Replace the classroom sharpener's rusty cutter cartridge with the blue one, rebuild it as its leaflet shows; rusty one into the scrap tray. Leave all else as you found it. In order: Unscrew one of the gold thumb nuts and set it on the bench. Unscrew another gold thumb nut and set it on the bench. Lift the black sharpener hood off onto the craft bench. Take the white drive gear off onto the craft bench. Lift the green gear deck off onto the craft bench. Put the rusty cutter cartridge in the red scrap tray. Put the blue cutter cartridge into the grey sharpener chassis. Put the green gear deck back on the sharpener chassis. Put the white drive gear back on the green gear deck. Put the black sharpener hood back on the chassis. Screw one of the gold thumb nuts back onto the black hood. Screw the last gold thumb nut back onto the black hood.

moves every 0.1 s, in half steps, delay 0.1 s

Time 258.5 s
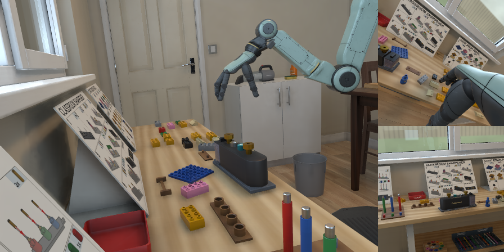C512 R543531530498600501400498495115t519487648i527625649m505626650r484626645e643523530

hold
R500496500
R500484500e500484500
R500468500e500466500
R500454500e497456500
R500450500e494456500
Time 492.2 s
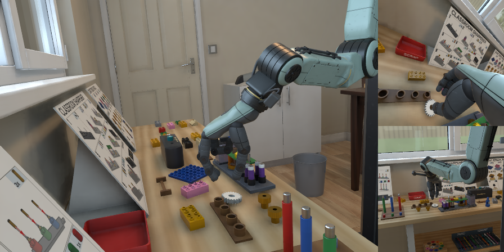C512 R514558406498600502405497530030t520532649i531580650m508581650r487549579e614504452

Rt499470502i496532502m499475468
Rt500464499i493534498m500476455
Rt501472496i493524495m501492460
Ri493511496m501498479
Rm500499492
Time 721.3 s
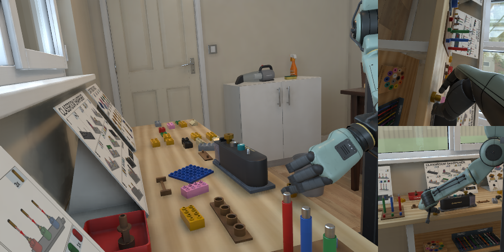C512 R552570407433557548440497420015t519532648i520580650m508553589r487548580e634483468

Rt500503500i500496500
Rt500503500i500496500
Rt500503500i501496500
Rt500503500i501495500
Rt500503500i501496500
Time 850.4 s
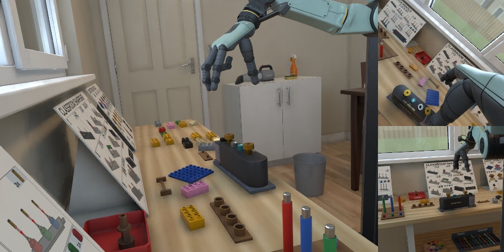C512 R529511452497600499409497458115t520487648i531625649m508626649r487548580e638477467

hold
hold
hold
hold
hold
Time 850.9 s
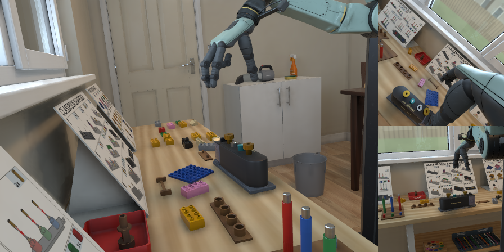C512 R529510452497600499409497458115t520487648i531625649m508626649r487548580e637477467

hold
hold
hold
hold
hold
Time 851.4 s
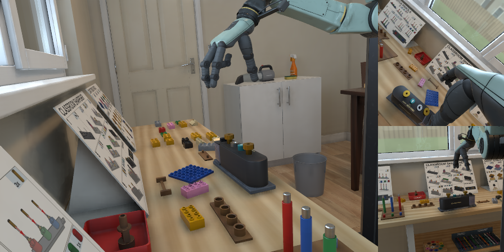C512 R529510452497600499409497458115t520487648i531625649m508626649r487548580e637477467

done
